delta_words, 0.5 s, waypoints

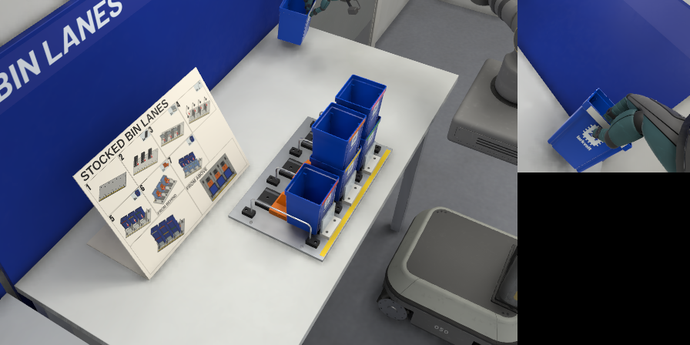R 148 1023 1603, -42 90 13, -86 -44 27, 0, tips 13 33 103, 17 42 105, 1 42 104. Base. Camera 1159, -1 74 68, 100 1 0

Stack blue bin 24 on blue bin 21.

R left 53 up 110 near 143 cw 2 tipright 1t504527485i498479489m502491495 B500500500
